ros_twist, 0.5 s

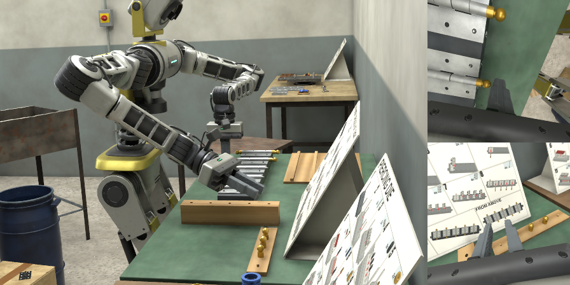R 404 -501 110, 87 -30 -39, -33 -95 0, 24. L 253 51 40, -1 0 -100, -100 3 1, 0. Base. Camera 541 -1776 511, -17 96 -22, 99 16 -5

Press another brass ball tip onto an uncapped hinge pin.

right_twist: {linear: {x: -0.022, y: -0.063, z: -0.106}, angular: {x: -0.01, y: -0.03, z: 0.37}}
right_gripper: {position: 0.024}
left_twist: {linear: {x: 0.000, y: 0.000, z: 0.000}, angular: {x: 0.00, y: 0.00, z: 0.00}}
left_gripper: {position: 0.000}
cmd_vel: {linear: {x: 0.000, y: 0.000}, angular: {z: 0.000}}
